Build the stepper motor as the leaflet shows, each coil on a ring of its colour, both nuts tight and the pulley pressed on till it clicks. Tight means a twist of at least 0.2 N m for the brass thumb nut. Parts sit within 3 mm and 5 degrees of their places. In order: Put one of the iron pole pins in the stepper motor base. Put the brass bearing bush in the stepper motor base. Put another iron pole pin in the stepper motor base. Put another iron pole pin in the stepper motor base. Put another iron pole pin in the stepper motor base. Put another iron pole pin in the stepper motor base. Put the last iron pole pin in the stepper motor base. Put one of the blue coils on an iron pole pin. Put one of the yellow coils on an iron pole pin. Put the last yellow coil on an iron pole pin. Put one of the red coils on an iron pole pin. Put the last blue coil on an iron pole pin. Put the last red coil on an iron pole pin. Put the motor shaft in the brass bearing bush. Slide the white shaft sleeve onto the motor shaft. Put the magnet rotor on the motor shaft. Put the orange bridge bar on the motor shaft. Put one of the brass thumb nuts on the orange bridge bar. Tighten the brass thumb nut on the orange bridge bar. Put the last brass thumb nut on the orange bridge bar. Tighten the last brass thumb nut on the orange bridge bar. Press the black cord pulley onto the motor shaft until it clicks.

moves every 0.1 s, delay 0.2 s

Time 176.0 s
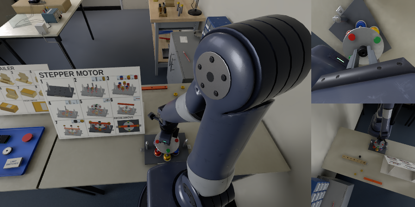C553 R515664317503600499532500595025e526528287 E497553

R500516500
R501511499
R501505499
R501502500
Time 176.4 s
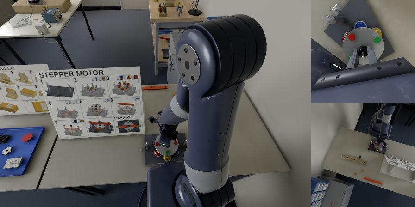C553 R514671317503600499532500595025e522531296 E497553

hold
hold
R501499500
hold
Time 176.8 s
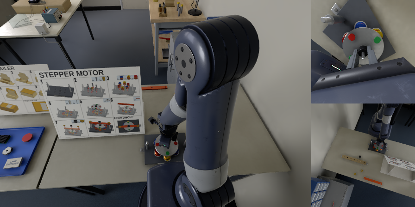C553 R514672317502600499532500595025e522531297 E497553

hold
hold
R500500499500500500510
R500500500500500500509
hold
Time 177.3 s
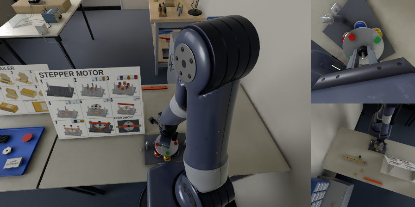C553 R515672317503600499532500595025e522531296 E497553

hold
R501496499
R501487499
R501476500
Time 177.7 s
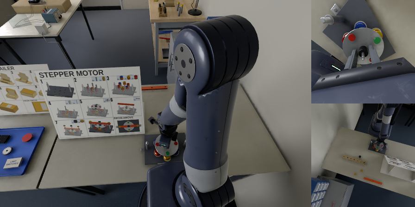C553 R514672317503600499532500595034e522531296 E497553

R501466503500499500500
R502467512
R503483531500497500500
R503498547500496501508
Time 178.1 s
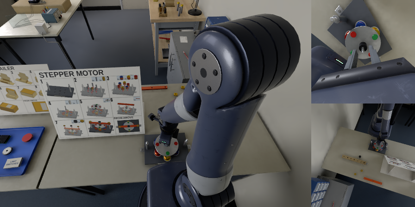C553 R515660318503600499531500595034e529526282 E497553

R504505552499495501500
R505506551500495500500
R505507550501495500500
R504507551501495500500
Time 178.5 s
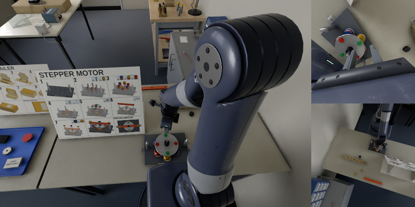C553 R516659338502600498525501597042e528530295 E497553

R502507552500495500500
R500507552501495500500
R497507550501495500500
R494507550501495501500
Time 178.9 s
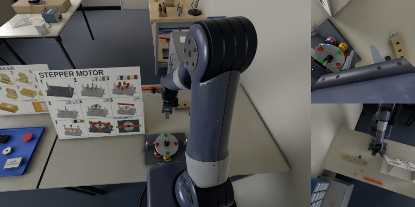C553 R518662361502600498518501598042e527538311 E497553

R491507550501495501500
R489506549501495500500
R485506549500495500500
R482507548500495501500
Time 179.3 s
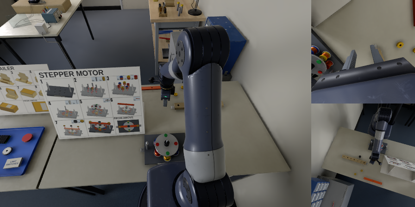C553 R515665382501600499510501599042e525549324 E497553

R480507546501496501500
R478506546501496500500
R478506546501495500500
R479508546501495501500
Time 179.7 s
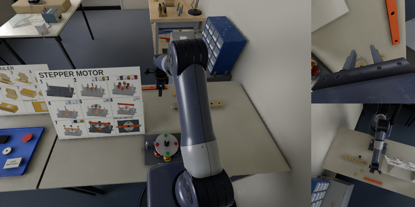C553 R507669403501600499503501600042e520564337 E497553

R481509542501496501500
R484510535501496501500
R488512525
R494511514501499500500
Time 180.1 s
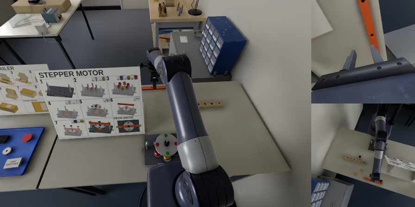C553 R499673423501600499496501600042e516587347 E497553

R498507505501499500500
R500504501
hold
hold
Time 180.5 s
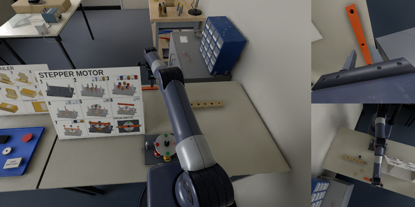C553 R496677428501600499494501600042e515595349 E497553

hold
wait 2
R501498499
hold
hold
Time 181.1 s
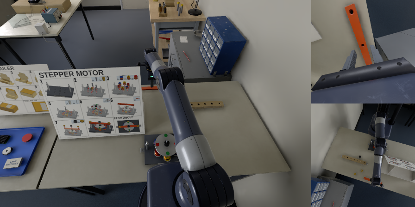C553 R496677428501600500494500600042e515595349 E497553

hold
R501509498
R501520498
R501524498
R501520499
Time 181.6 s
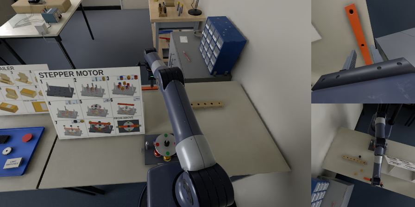C553 R496680428501600500494500600042e514597349 E497553

R501513499
R501507499
hold
hold
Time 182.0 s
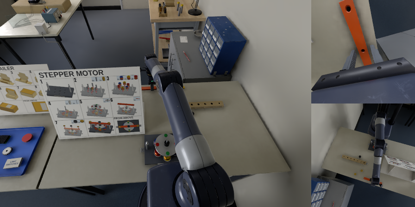C553 R496688428501600500494500600042e514601350 E497553

R500499499500500500477
hold
R501499499
hold
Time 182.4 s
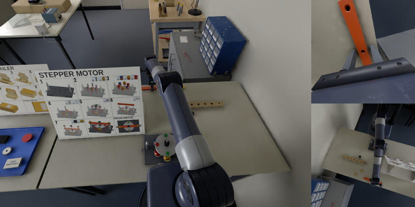C553 R496689428501600499494501600037e514601350 E497553

hold
hold
R501497499
R501488498500500500490
R503477496
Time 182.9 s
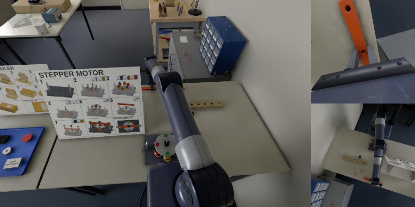C553 R496688427501600499494501600026e514601350 E497553

R511470486
R521468475
R529475466
R533483461
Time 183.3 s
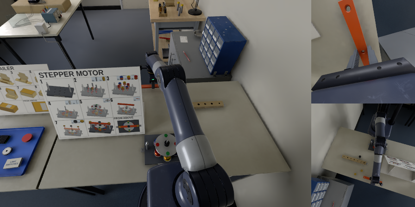C553 R501677422501600500494500600026e517584346 E497553

R535488458
R534489458
R535489458
R534488458
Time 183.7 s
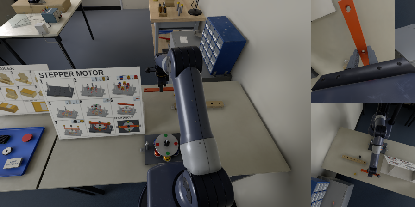C553 R515672405501600500494500600026e524563337 E497553

R531488457
R528488455
R522488452
R515488450
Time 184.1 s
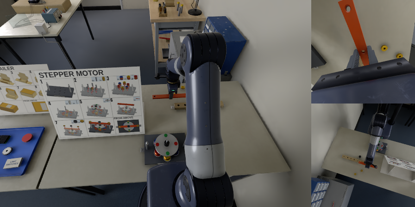C553 R528667386501600500494500600026e532549325 E497553

R507487448500500500500
R500487448
R493488449
R488489449
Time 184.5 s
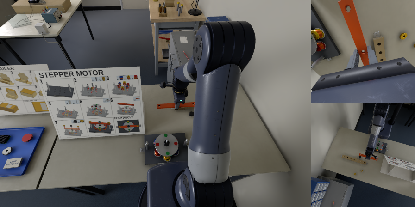C553 R531662364501600500494500600026e533537310 E497553

R484489450
R483489449
R483489450
R483490452
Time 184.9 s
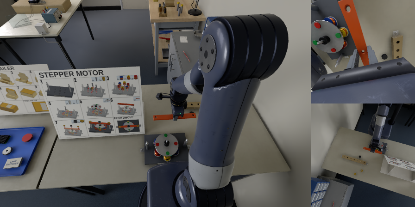C553 R524657343501600500494500600026e531529294 E497553

R484492453
R486495457
R489501468
R493506480
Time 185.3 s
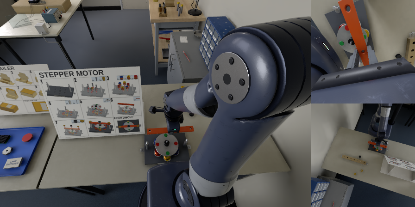C553 R517654323501600500494500600026e532525278 E497553

R496507490
R499505497
hold
hold
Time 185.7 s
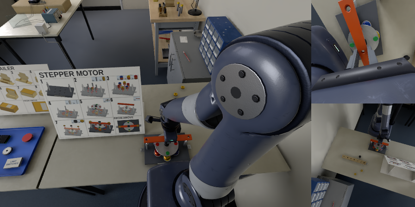C553 R515657317500600500494500600026e531525277 E497553

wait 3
R500500500
R500500501
hold
hold
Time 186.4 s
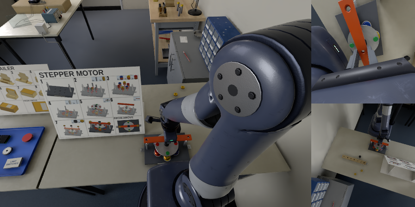C553 R515657317500600500494500600026e530525278 E497553

hold
R500504499
R500509498500501500500
R501510499
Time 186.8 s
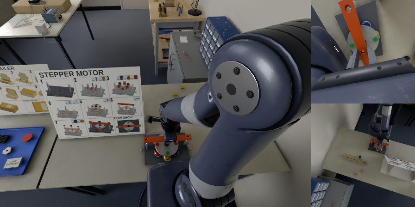C553 R515658317500600500494500600026e530525279 E497553

R501509500
R501511500
R500513500
R500511500
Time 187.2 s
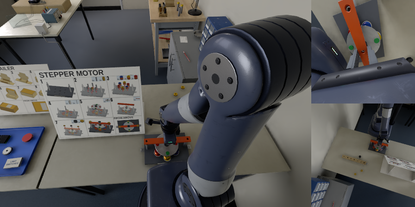C553 R515663317500600500495500600026e527527285 E497553

R501506500
R501502499
hold
hold
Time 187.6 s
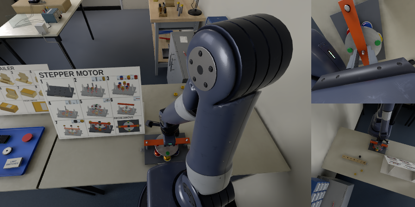C553 R515666317500600500495500600026e526528289 E497553

hold
R501500500500500500510
R501500500500500500508
hold
hold
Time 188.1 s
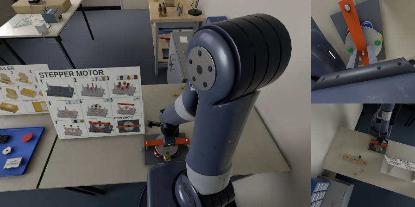C553 R515667317501600500495500600031e525528290 E497553

R500494500
R500484500
R499478503498501502500
R495477509494504506500
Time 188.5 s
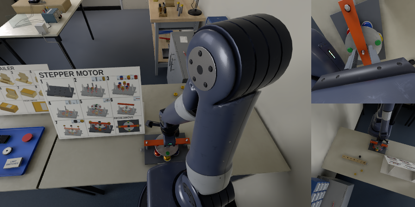C553 R515664317501600500495500600034e527527285 E497553

R491482515491506509503
R489491518489507510500
R488497520489508511500
R487499521489507512500
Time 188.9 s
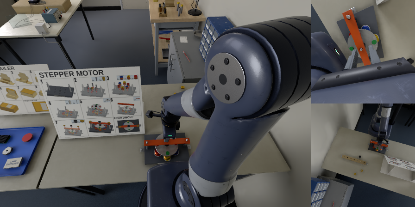C553 R512656322491599491501509600037e530527285 E497553

R487498521490506513500
R488498522490506514500
R488498522491506515500
R487497523492506515500
